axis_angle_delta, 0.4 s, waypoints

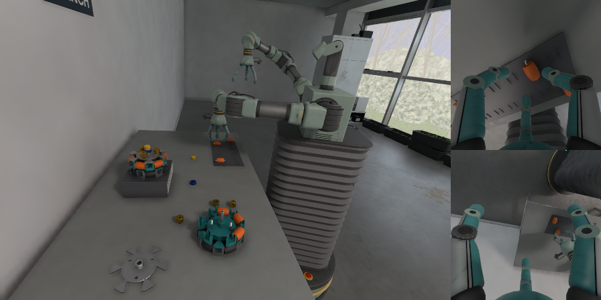R 450 -372 365, 0 0 -100, 0 100 0, 142, tips 0 -82 147, 71 41 147, -71 41 147. L 539 -41 57, -1 0 -100, 31 -95 0, 62, tips 0 39 146, 34 -20 147, -33 -19 147. Base. Camera 286 1110 513, 16 -90 -41, -98 -20 7

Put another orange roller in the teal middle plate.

right position: 0.0 0.0 0.0
left position: 0.0 0.2 -3.0; rotation: -0.09 -0.66 -0.75 0.7; gripper: 6.3; thumb: 0.0 0.0 0.0; index: 0.0 0.0 0.0; middle: 0.0 0.0 0.0
base: 0.0 0.0 0.0
